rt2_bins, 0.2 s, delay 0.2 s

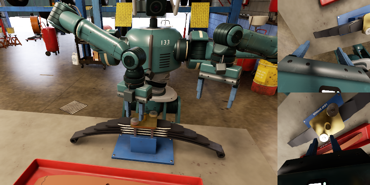R 409 -29 183, 0 0 -100, 33 94 0, 40. L 378 237 253, 0 0 -100, -50 -87 0, 90. Base. Camera 934 64 540, -88 -13 -45, -15 99 0

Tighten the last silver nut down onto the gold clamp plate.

0 125 100 143 128 128 128 46 128 128 128 128 128 128 46 128 128 128
